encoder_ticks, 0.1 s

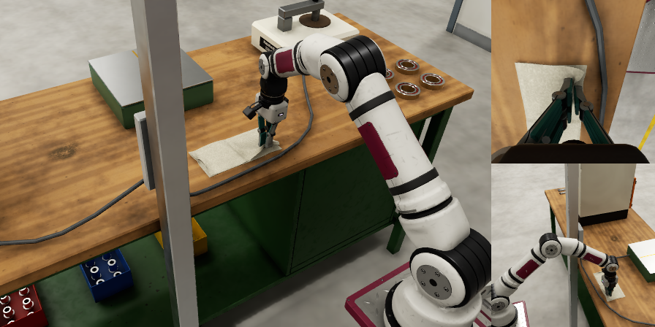R joints 83 45 -16 80 15 55 75, 255 -619 932, 1 -3 -100, -4 100 -3, 2. Torso joints 390. Camera 891 239 1775, -41 -63 -66, -85 53 3
2992,2563,1862,2957,2217,2675,2899,2,390

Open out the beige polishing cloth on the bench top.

2991,2554,1855,2921,2213,2719,2905,5,390
